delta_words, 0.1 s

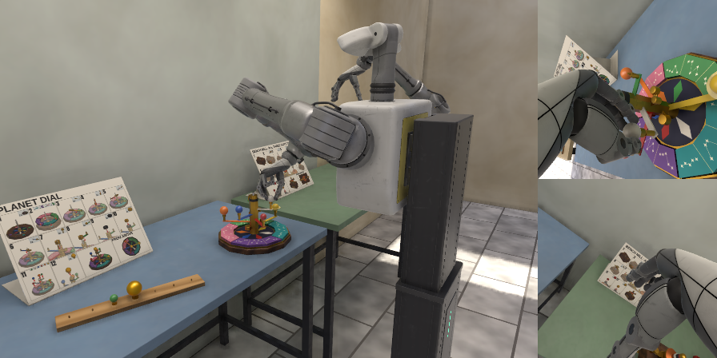R 336 90 1670, 0 100 0, -80 0 60, 104, tips 9 -10 133, 25 112 135, 7 113 135, -11 113 131. L 2 435 1370, -6 90 -44, 99 0 -14, 18, tips 16 -32 135, 27 -66 136, 7 -66 135, -11 -46 60. Base. Camera 611, 0 26 97, 100 1 0

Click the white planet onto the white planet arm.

R right 0t500500500 L down 6 tipaway 0 close 15t501490497i499505499m500503499r500501500 B500500500
